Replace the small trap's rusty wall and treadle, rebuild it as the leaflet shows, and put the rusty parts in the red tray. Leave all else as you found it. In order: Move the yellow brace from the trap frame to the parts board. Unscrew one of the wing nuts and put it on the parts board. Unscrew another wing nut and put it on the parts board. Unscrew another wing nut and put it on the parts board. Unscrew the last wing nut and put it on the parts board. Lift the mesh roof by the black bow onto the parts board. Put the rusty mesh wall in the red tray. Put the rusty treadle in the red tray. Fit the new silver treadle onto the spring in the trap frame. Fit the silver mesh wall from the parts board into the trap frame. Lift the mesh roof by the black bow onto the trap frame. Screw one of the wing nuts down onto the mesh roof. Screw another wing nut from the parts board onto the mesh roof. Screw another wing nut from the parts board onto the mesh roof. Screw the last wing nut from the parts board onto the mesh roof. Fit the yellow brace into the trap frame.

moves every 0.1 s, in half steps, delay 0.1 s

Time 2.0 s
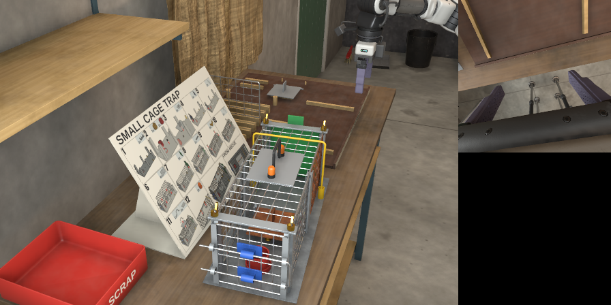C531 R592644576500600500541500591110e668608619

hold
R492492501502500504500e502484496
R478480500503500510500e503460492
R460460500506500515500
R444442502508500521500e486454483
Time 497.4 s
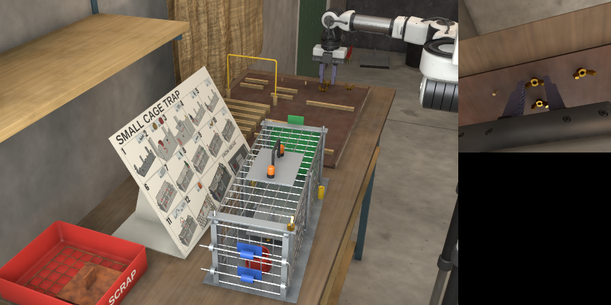C531 R586679668500600500592500460031e659623615

R493420473500492500500
R485430457500480500500
R477450440500470500500
R470462427500464500500
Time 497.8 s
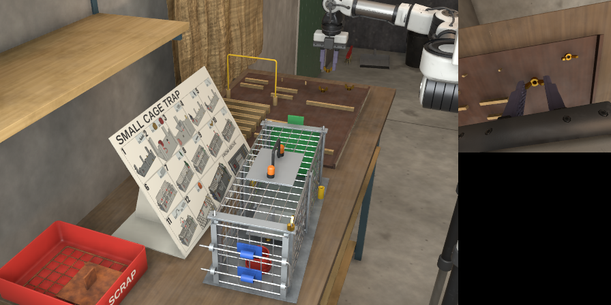C531 R584665662500600501595501469031e660616614

R469466419500462500500
R469466417498462500500
R471466417498462500500
R469466419498462500500
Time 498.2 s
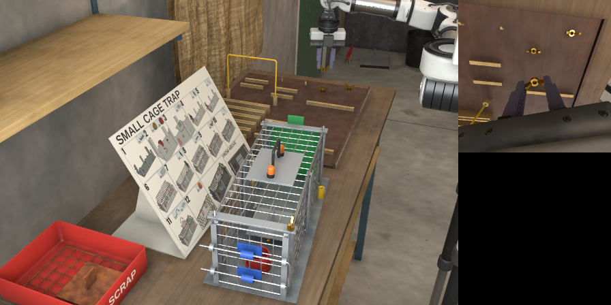C531 R577658646499600501600501495031e661612613

R469466419500462498500
R469468421500462498500
R469470421498462500500
R471470419498462500500
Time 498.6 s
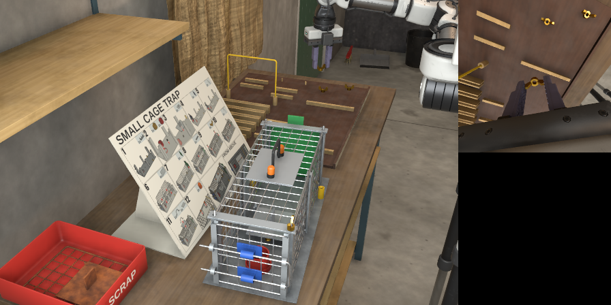C531 R571651629500600501597500523031e659608613

R473468416500462500500
R471468415500462500500
R471470415498464500500
R469470417498462500500
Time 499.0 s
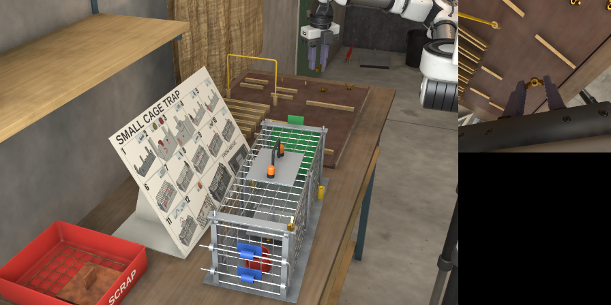C531 R565644612499600501588500548031e654606614

R467468417500462500500
R467466415500462500500
R467468415500462498500e444474502
R467474419500462498500
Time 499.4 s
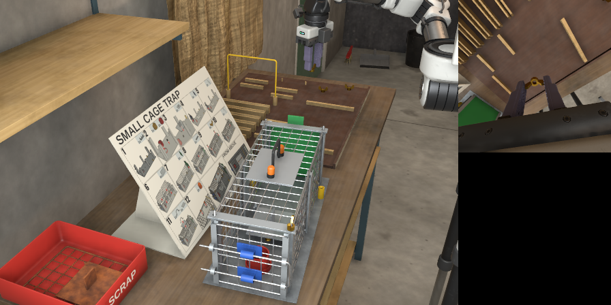C531 R558638595499600501572500570031e645602615

R465480421500464500500
R462486424498464500500
R460490426498462500500
R458494426498462500500
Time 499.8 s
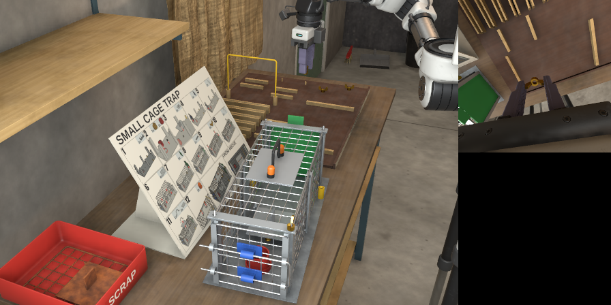C531 R550634579500600501551500586031e632598615

R458496424500462500500e424486490
R457496422500462500500
R457494422500462500500
R458494424500462500500
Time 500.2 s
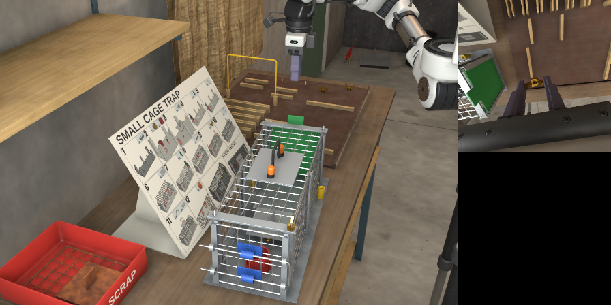C531 R542633563500600501526499597031e616596613

R456494426500462502500
R456496424500462502500
R456496424498462500500
R458496424500462500500e425492460
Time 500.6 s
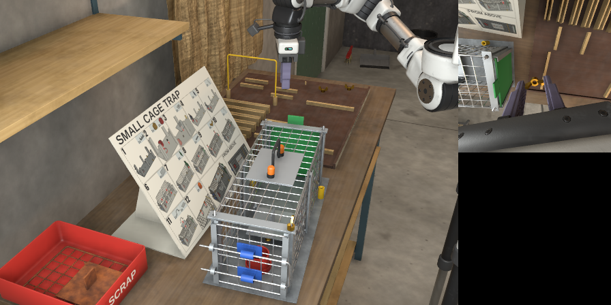C531 R533632548500600501499499600031e599595608

R458496426500464500500
R462498430500464500500
R465506437498464500500
R473522451498472502500
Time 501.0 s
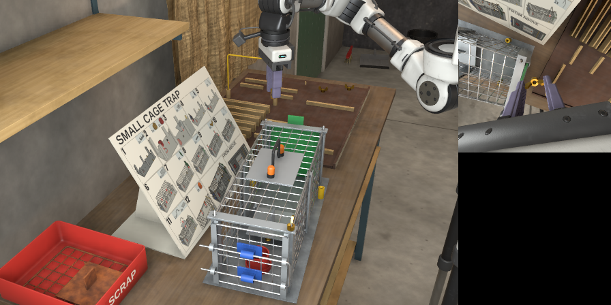C531 R524631533500600501473499596031e583594600

R480538462500484502500
R488544479500494500500
R495538492500498500500
R500522500
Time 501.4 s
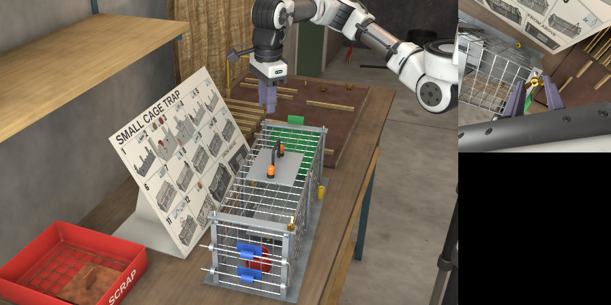C531 R520638527500600501463500593031e575597596

R500508500
hold
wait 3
R498502502
R498504502
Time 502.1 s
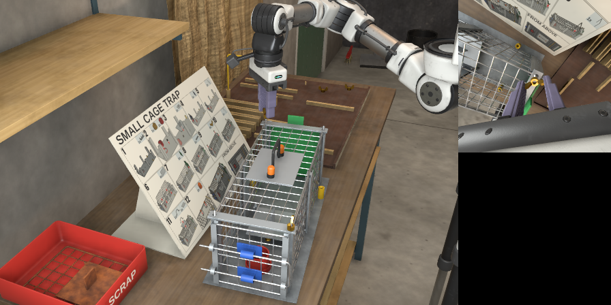C531 R520640527500600500463499593031e575599596

R498506502498500498500
R498506502
R498506500
R500506500
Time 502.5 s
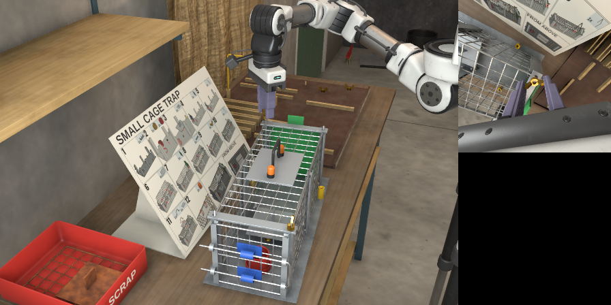C531 R520641527500600499463501593031e575600597

R502506500
R500506502
R500508500
R498508500
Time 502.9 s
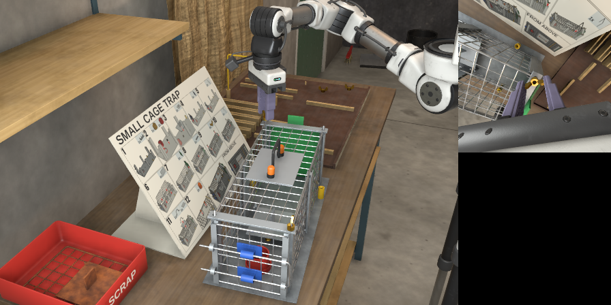C531 R520643527500600500463501593031e575600597

R498508500
R498506500
R500500500
hold
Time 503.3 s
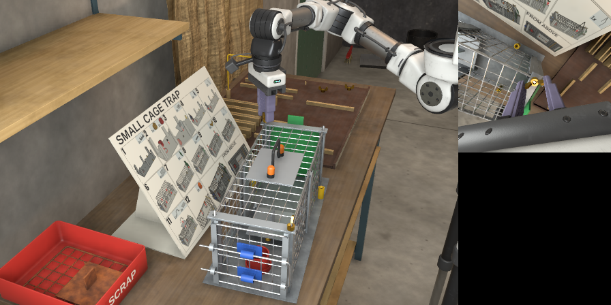C531 R520644527501600500463501593031e575601597

hold
R498500500
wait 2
R498500500500520502500
R498502500500544500500
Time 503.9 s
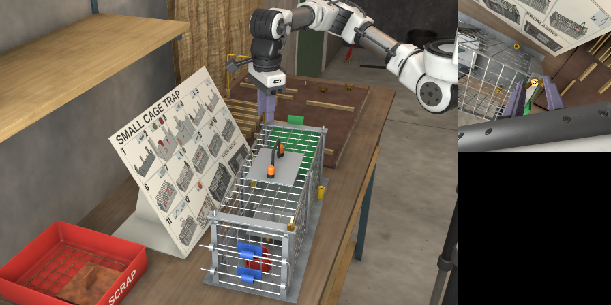C531 R520644527501600500463501593031e575601597

R500502500500570500500
R500502500500588500500
R498502500500596500500
R498502500500598500500e508480495
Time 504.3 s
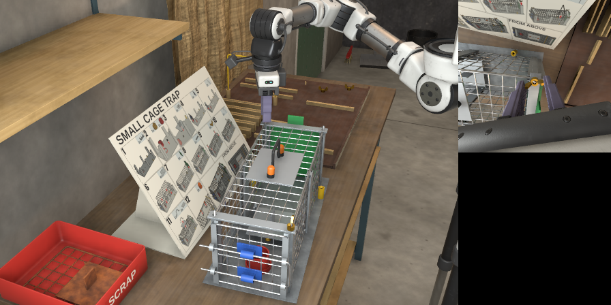C531 R520644527500600499506501600031e577597597

R498502500500598500500e502492498
R498502500502598500500e502494498
R498502500500598500500e496504500
R498502500500598500500
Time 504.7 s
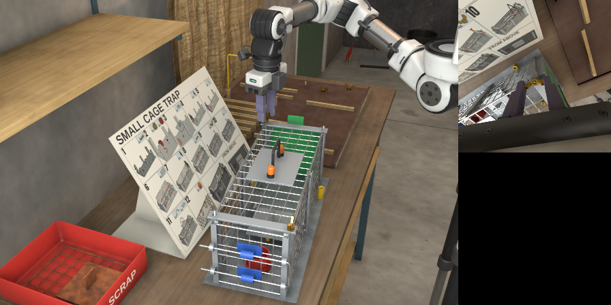C531 R520644527500600499568500573031e578594596

R498502500502598500500e496506500
R498502500500598500500e498506498
R498502500500598498500e498504500
R498502500500598498500e498502500
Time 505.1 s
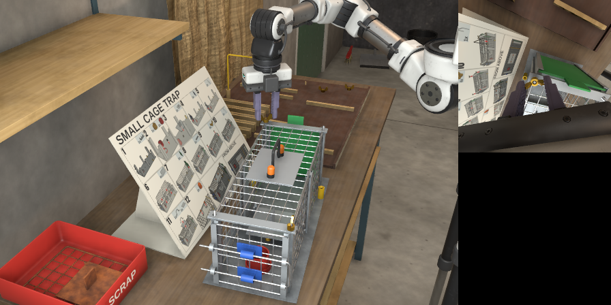C531 R520644527500600500599500513031e578595596

R498502500500596500500
R498502500500596500500e496508500
R498502500500598498500
R500502500500598498500e496508500
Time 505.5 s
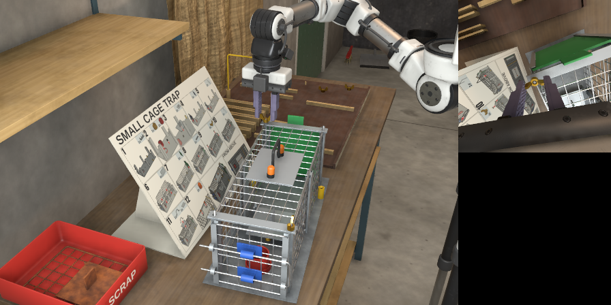C531 R520644527500600500585500447031e578594596

R500502500500598500500e498506500
R500502500500598500500
R500502500500598500500e500498500
R500502500500594500500e498502500
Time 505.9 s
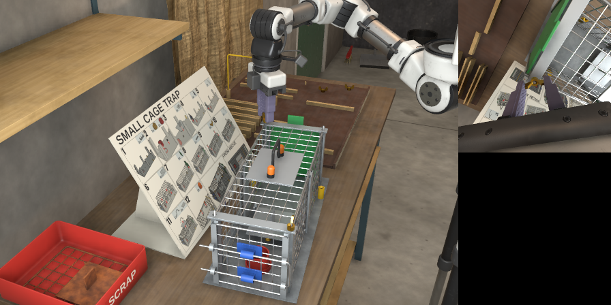C531 R520644527500600500531500405031e578594596

R500502500500580498500
R500502500500562500500e502498500
R500502500500536500500
hold
